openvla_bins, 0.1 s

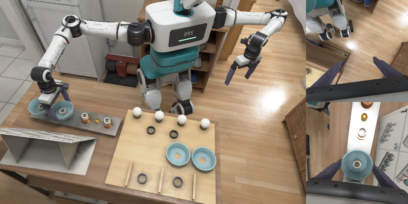R -480 41 1021, -3 60 80, -21 78 -60, 115. L 473 -127 1087, -3 61 79, 93 -28 25, 128. Base. Camera 935, 3 -61 -79

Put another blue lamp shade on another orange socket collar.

128 128 128 128 128 128 255 128 128 128 128 128 128 255 128 128 128
